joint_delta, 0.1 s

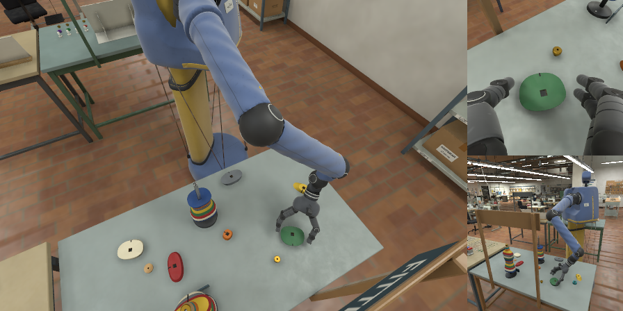R joints 77 53 -120 79 -80 -33 -47, 641 -740 56, -14 -67 -73, -99 12 8, 117, tips 0 -71 177, 15 70 178, -15 69 178. Torso joints 895. Base. Camera 476 -1096 1076, -16 55 -82, 96 27 -1

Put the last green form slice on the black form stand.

R498500500498502500498501t500500500i500500500m500500500
